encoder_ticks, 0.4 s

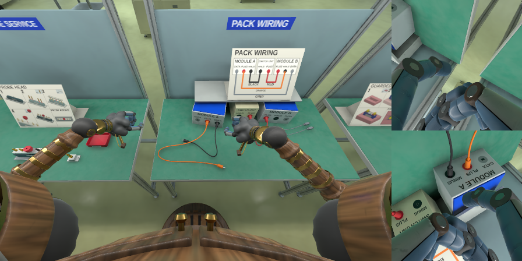R joints 94 49 -114 142 28 -67 25, 564 -198 225, 65 30 -70, 63 30 72, 0, tips 0 34 114, 25 0 179, 0 -8 139, -25 0 179. L joints 97 64 -109 127 54 -46 5, 610 339 205, 62 -36 -70, -61 35 -72, 0, tips 0 -35 114, 25 0 179, 0 8 139, -25 0 179. Torso joints 495. Base. Head 0 56. Camera 105 1 878, 56 0 -83, 0 -100 0
3114,2610,746,3661,2363,1291,2337,0,0,34,114,25,0,179,0,-8,139,-25,0,179,3155,2777,805,3491,2665,1529,2110,0,0,-35,114,25,0,179,0,8,139,-25,0,179,495,0,0,2048,2049,2686

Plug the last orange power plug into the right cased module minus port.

3124,2616,742,3661,2368,1301,2333,0,0,34,121,25,-1,179,0,-16,127,-25,-1,179,3154,2775,806,3498,2656,1522,2117,0,0,-35,121,24,0,179,0,15,127,-25,0,180,495,-3,-15,2048,2048,2686
